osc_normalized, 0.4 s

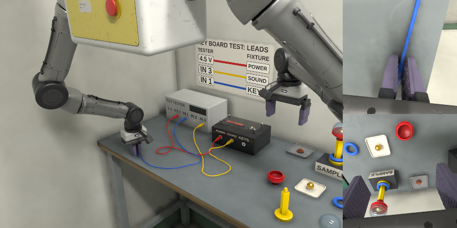R 399 -185 250, 0 0 -100, 0 100 0, 94. L 204 356 13, 1 5 -100, -98 22 0, 10. Camera -450 -607 655, 62 68 -39, 72 -69 -7

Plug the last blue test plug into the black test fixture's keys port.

[0.000, 0.000, 0.000, 0.000, 0.000, 0.000, -1.00, 0.026, -0.047, 0.181, -0.003, -0.001, -0.205, 1.00]
